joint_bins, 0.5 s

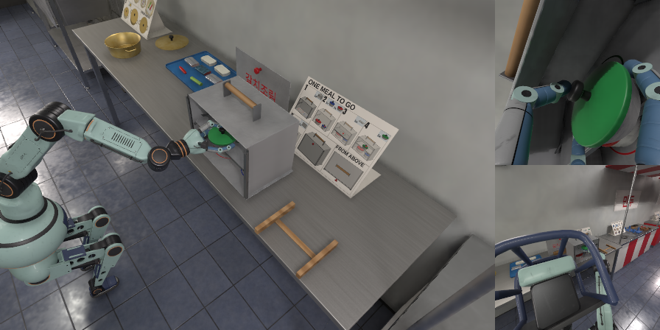R joints 44 29 76 121 53 57, 681 -384 194, 100 1 0, 0 -2 -100, 85, tips 0 -18 146, 61 35 147, -54 33 149. Torso joints 52. Base. Camera 240 -1133 938, 41 54 -73, 80 -59 1

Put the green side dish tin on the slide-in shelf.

125 134 116 126 122 133 125 128 128 128 128 128 128 128 128 128 128 128 128 128
